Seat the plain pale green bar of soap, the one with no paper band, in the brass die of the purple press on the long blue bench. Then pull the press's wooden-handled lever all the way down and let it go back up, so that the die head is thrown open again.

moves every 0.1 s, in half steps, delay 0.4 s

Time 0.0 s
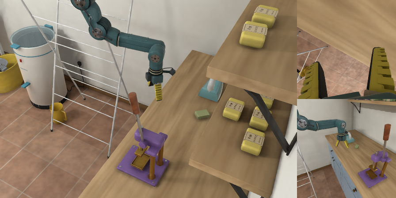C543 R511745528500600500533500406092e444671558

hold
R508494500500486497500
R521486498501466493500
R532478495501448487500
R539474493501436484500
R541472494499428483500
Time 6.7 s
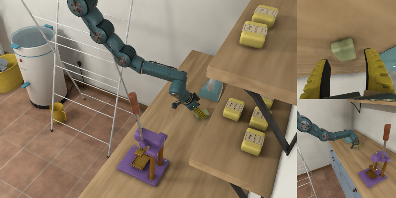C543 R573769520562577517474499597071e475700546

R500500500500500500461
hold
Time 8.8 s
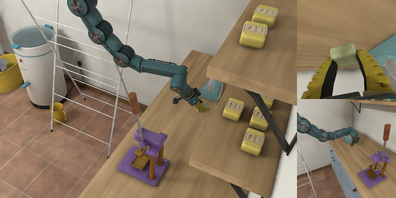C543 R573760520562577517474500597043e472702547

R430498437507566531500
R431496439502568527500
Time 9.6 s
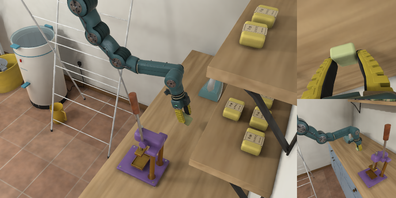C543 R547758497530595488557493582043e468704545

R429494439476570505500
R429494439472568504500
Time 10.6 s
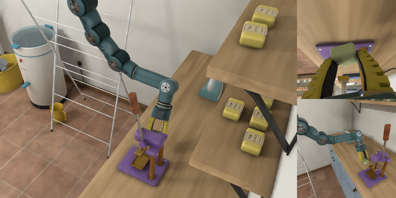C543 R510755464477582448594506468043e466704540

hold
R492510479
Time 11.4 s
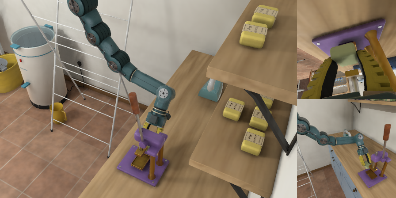C543 R504757457469577443588500453043e466703537

R495520490
R499520499
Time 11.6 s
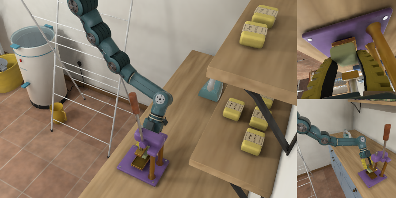C543 R499759447469577444588500453043e466701532

R500516500
R501510501
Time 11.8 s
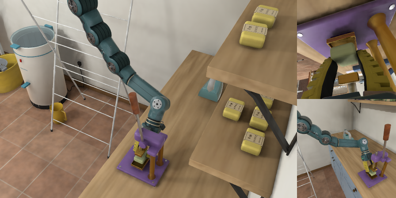C543 R497761443470577444588500453043e466700529

hold
hold
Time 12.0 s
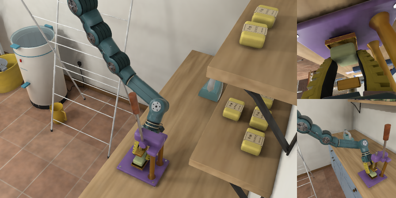C543 R496763442470577443588500453043e467699528

R499502501500500500520
hold
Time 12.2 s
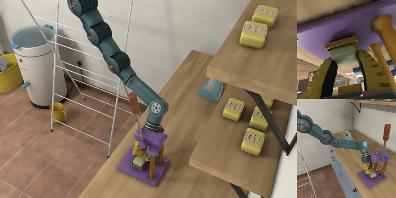C543 R496765442470577443588500453043e467699528

hold
hold
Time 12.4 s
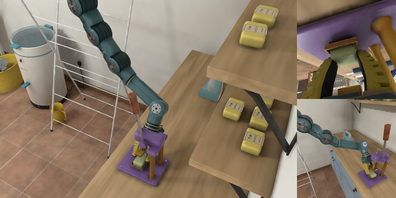C543 R496765442470577443588500453043e467699528

R503498503
R515494525
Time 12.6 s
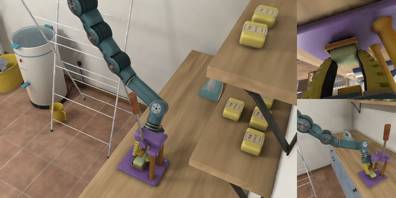C543 R496765442470577443588500453044e467699528

R529486551
R534474575501494501500
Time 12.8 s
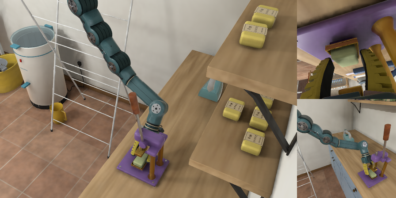C543 R496766442470577443588500453061e467699528

R530460580504488501503
R509448561506480500500
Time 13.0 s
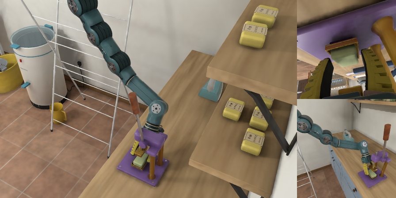C543 R496765442470577443588500453061e467699528

R487438534507470498494
R469438512508466500500
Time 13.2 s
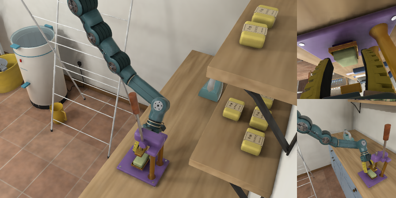C543 R499764448470577443588500453061e467701532

R463440501507464501494
R463440493506464500500
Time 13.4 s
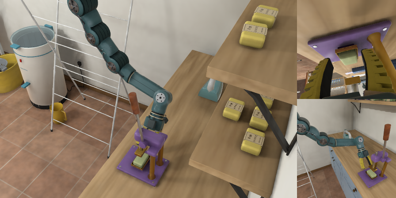C543 R502761454472577443590500456062e464705538

R463440493503464500500
R464440491503466500500
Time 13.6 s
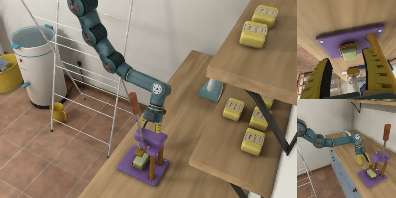C543 R502753460480579442594500467063e458709543

R466440490503466500497
R468438487501464501500
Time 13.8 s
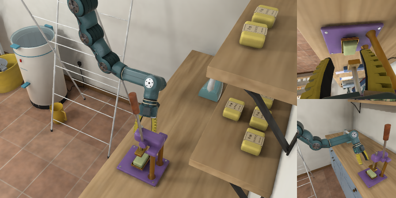C543 R498747461488580442598501480058e452711545

R471436484501464501500
R475436482503466503500
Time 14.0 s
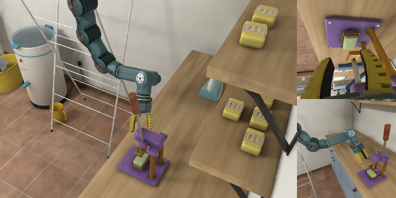C543 R494740460496581442600501494058e447712546

R477436481503466503500
R480436481503464503500
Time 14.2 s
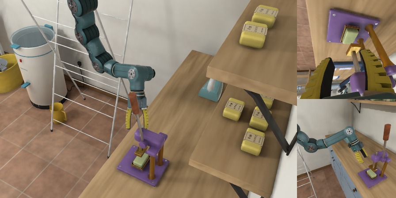C543 R490734459504582443600500507056e445712547

R481434479503464503497
R486432476503464503507
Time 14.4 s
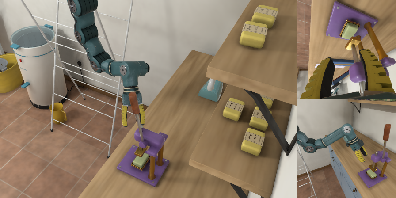C543 R487727458511582444598501521056e443711546

R488434475506464503500
R488434475504464501500
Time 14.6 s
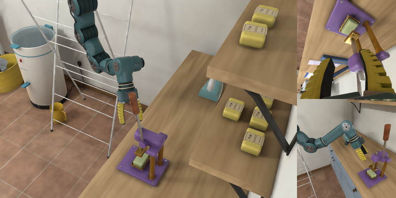C543 R484720456518583447594501533056e443710543

R488434475503464500508
R489434473503464500500
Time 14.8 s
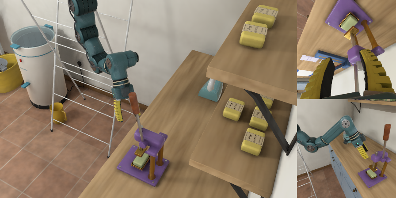C543 R482713453524583450589502546054e444707539

R492432471501466499500
R502430466501466499500
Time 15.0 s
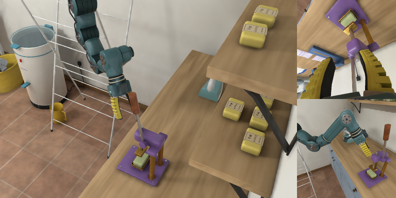C543 R481706451530584455582502558054e446703532

R516428463500466500500
R535438459501476501500
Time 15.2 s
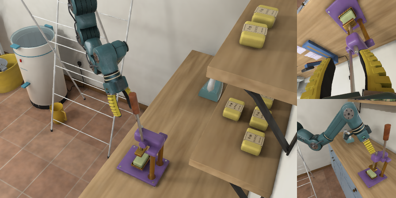C543 R480699448536585461573501568053e446699526

R548454463503486503500
R547472470500494503500
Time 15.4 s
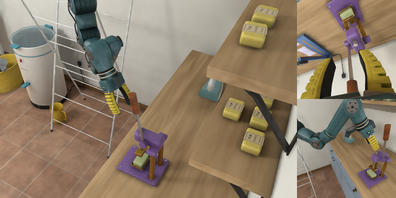C543 R479691445541585466563500577053e446693519

R538486480500498503500
R519498491
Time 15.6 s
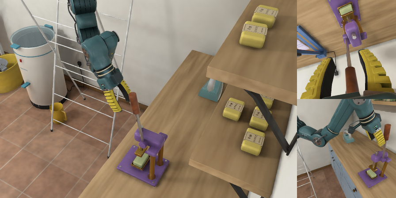C543 R479685442544585471555500583053e447685512

hold
hold
